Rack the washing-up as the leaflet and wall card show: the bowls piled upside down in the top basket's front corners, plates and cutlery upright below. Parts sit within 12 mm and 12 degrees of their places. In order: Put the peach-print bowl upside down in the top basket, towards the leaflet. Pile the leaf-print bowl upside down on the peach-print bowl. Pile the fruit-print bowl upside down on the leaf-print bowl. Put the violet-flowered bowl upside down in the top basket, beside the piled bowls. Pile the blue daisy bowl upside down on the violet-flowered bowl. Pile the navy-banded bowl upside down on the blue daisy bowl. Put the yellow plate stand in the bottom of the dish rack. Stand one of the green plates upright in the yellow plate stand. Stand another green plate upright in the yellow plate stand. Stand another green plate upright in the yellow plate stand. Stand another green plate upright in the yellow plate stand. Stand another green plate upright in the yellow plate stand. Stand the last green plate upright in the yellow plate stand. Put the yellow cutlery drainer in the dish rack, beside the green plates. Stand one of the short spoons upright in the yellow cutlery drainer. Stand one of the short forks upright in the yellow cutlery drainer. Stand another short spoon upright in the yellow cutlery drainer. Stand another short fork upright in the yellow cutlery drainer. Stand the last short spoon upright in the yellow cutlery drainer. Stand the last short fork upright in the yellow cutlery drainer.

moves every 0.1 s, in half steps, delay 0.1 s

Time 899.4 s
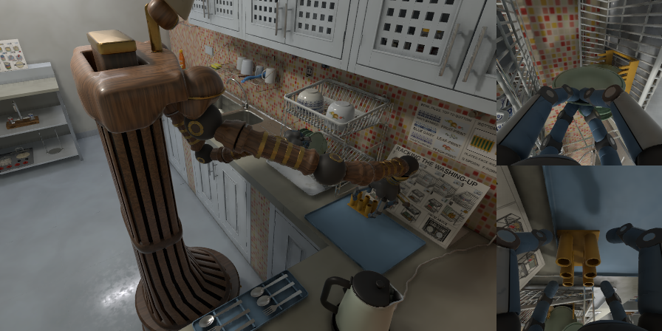C533 R642733523478593531405473514121t500430679i570500679m500571679r430500678e564642459 L577692601572530562524573436006t500513678i511500678m499487678r489499678e441708602

R496506501t500505500i495500500m500495499r505500500 L542516538t497490494r517510489
Rt500505500m500495499 L530524530t497490494
R497496499t500505500i495500500m500495500r505500500 L521528522499502498500t497490494
Rt500505500i495500500m500495500r505500500 L517530517t497490494
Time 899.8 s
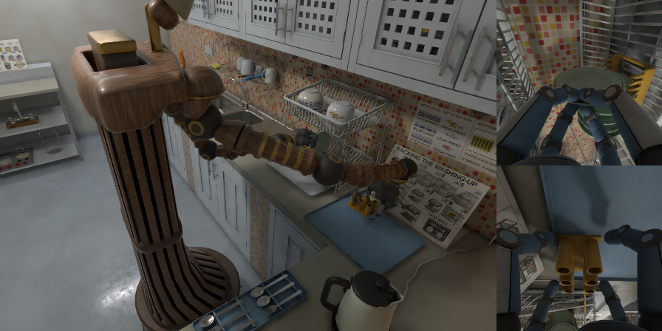C533 R642735523478593531405473514112t500435679i566500679m500566678r434500678e564643460 L587696609573531560523572435006t500513678i511500678m499487678r489499678e443706605

R498496501t500505500i495500500r505500500 L509530507t497490494e503498508
R498498501t500505500i495500500m500495500r505500500 L500528500t497490494e499500504
Rt500505500i495500500m500495500r505500500 L496526499t497490494
R496496499t500505500i495500500r505500500 L496526499t497490494
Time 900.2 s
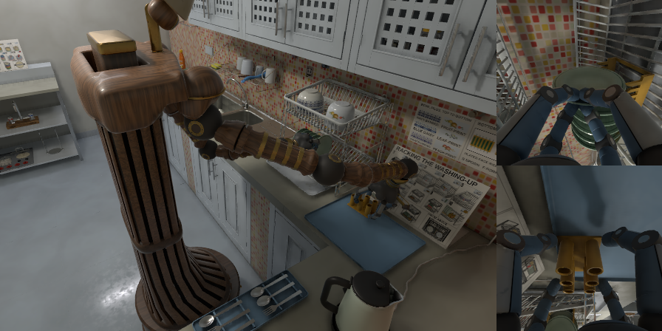C533 R642735523478593531405473514100t500441679i561500679m500561678r440500679e564643460 L589703610574531560523572435006t500513678i511500678m499487678r489499678e442707605

Rt500505500i495500500m500496500r505500500 L493524498t497490494
R495496498t500505500i495500500m500501500r499501500 L492518496t497490494
Rt500505500i495500500 L493508498t497490494
Rt500505500i495500500r498501500 Lt497490494
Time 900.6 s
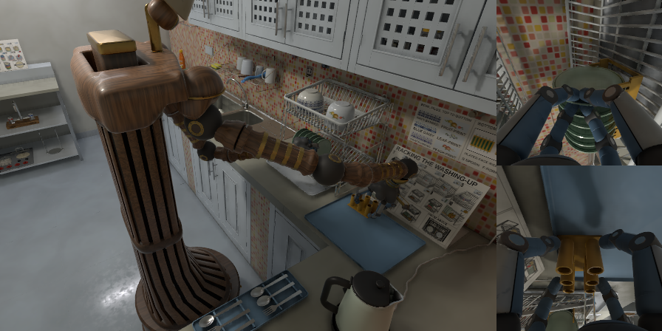C533 R642735523479593531405473514092t500447679i555500679m501559679r442499679e564643460 L588708609574531560523572434006t500513678i511500678m499487678r489499678e440708604

Rt500505500i495500500 Lt497490494
R496498499t500505500i495500500 Lt497490494
Rt500504500i495500500 Lt497490494
Rt500501500i496500500 Lt497490494
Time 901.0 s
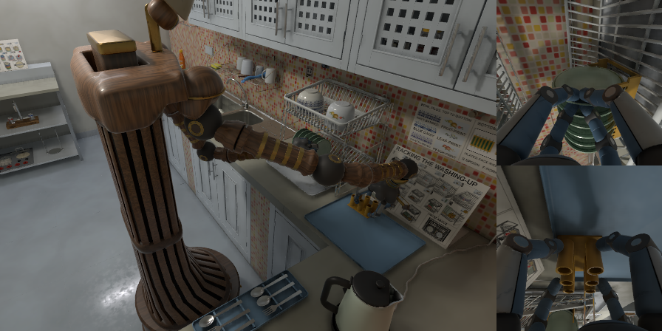C533 R642735523479593531405473514088t500453679i549500679m500560679r441500679e564643460 L588708609574531560523572434006t500513678i511500678m499487678r488499678e440708604

Rt500499500i496500500 Lt497490494
Ri495500500 Lt497490494
Rt500501500i499500500m500499500r501500500 Lt497490494
Rt500507499i493501498m500491499r509500499 Lt497490494
R496494499t500511497i487501495m500484497r516500497 Lt497490494m507516490
Rt500512496i483500494m500481496r520500496 L496496499t497490494
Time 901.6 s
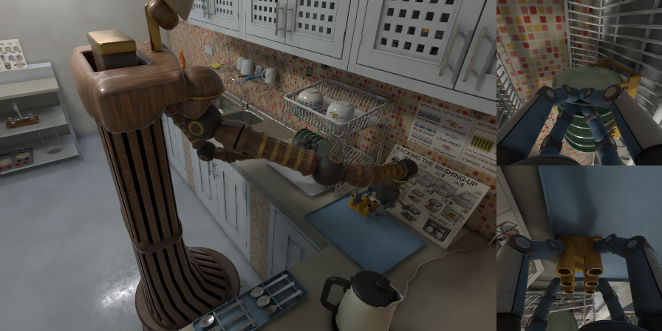C533 R642735523479593531405473514083t500455679i545500678m501558679r442500679e564643459 L588708609574531560523572434006t500513678i511500678m499487678r489499678e440708604

Lt497490494
Rm499483496 Lt497490494
Ri485501494 Lt497490494
Lt497491494i487496492m504514491r516504490
R496486499m498484496 L498498501t499496498i494496497m503507497r507504497
R494474500e505484502 Lt500501500i501500500m500499500r499500500
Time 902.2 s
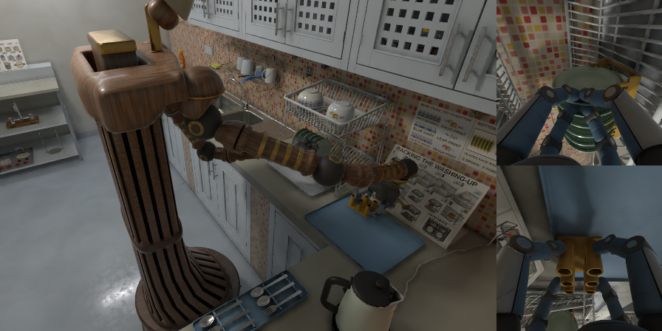C533 R642735523479593531405473514082t500456678i544499678m501558678r443500679e564642459 L588708609574531560523572434007t500513678i511501678m499487678r489499678e440708604

R491458499499502498500 L496498501
R487440498499504498500 L496498501t500502500i502499500m500498500r498500500
R472446493502510499500 L496498499i502499499m501498499r498501499
R452466490503518497500 L494496496t500504499i504499499m501497499r497501499
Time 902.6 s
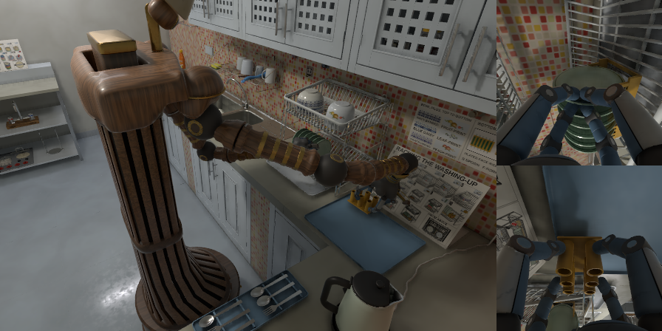C533 R640725522481593531405475516082t500456678i543499678m501557678r443499679e563638448 L588708609574531560523572435011t500515678i513501678m499484678r486498679e440708604

R436486487505526496500e463508403 L488494490t500506500i508499500m501494500r492501499
R428496484505530496500 L482490485t500506500i507499501m501494501r492501500
R422500484505532496500 L471484479t500503501m501497501r495501501
R418496485507534495500e439518409 L454474468i502500501
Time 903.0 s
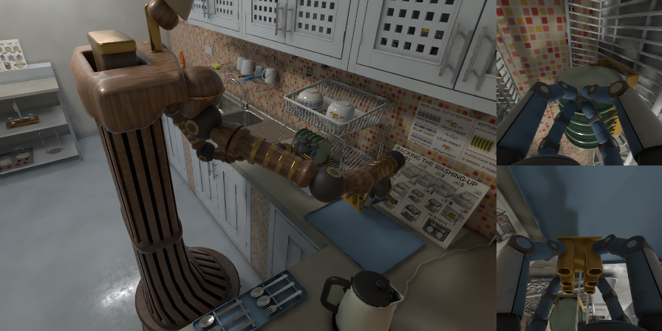C533 R627723519492593536409478535082t500456678i543499678m501557678r443499679e551640425 L586707607574531560523572435023t500521678i520500678m500479678r479499678e438709602

R414496485507534495500i486502495r518502495e438514416 L445464460
R411498483505534496500e434516424 L443460461500500500500
R414500491505534496500e437520438 L443466467499506503500
R420498497505534496500e441522449 L443476478496514506500
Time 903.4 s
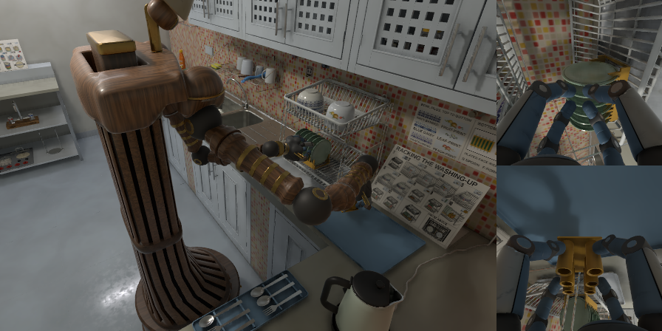C533 R608723516507592539421481558082t500456678i543499678m501558678r443500679e536643406 L574699598575531558522572434023t500521679i521500678m500479678r478500679e430713597

R424494506507534495500e448526462 L443484491491522510500
R427490516508532497500e454532474 L442490498489530510500
R434486522506532498500 L440494498489534510500
R437484527506534500500 L438494495489534510500
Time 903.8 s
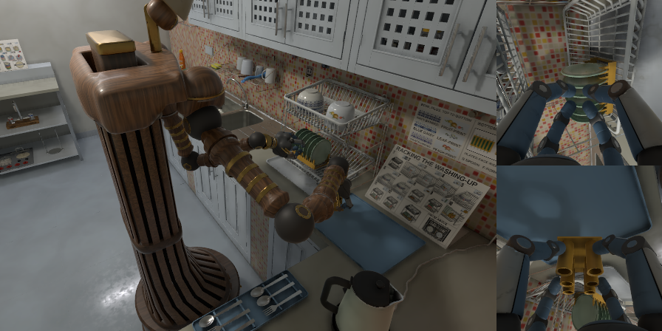C533 R593721518521589540438480576082t500456678i543499678m501558678r443500679e525650399 L562697595582541540503568427023t500521679i521500678m500479678r478500679e413718588

R440484535508534499500 L438496495487532511500
R444482546508532499500 L442496500488532513500
R448478555508534499500 L444496505489532510500
R454476566511534500500i486501496m497483496 L447494511488534509500
